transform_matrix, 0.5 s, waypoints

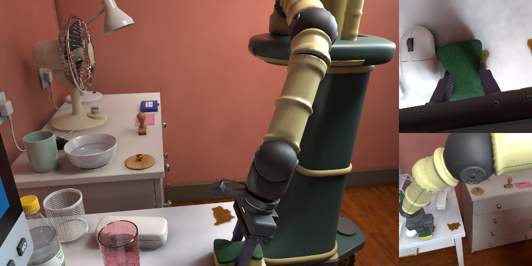R 364 564 760, 27 0 -96, 0 -100 0, 43. Camera 508 1037 1252, -12 -91 -41, -99 13 -1
matrix: 0.963 0.000 0.268 0.364 -0.001 -1.000 0.004 0.564 0.268 -0.004 -0.963 0.760; gripper: 0.043

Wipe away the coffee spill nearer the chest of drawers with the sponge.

matrix: 0.964 0.000 0.267 0.365 -0.001 -1.000 0.004 0.515 0.267 -0.004 -0.964 0.759; gripper: 0.040
